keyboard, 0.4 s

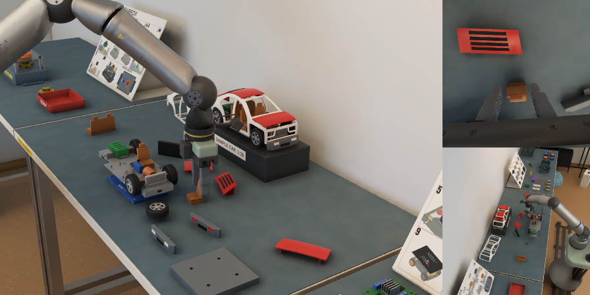R -46 631 1250, 0 100 0, 35 0 -94, 44. Base. Camera 671, 0 39 92, 100 0 0

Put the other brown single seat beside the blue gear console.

> f1 x40
